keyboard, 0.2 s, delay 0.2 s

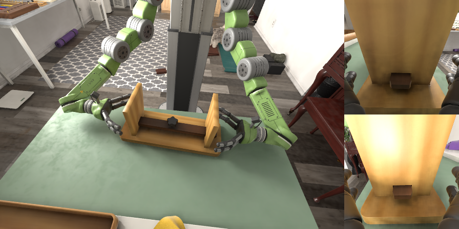R -159 492 443, 99 3 -17, -17 0 -99, 126, tips 18 -89 137, 18 89 137, -18 89 137, -18 -89 137. L 191 494 382, -99 0 16, 16 0 99, 126, tips 18 90 136, 18 -89 136, -18 -89 136, -18 90 137. Base. Camera 572, 3 74 67, 100 -4 0

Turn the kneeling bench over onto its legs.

R> d10 s3 L> a7 w1
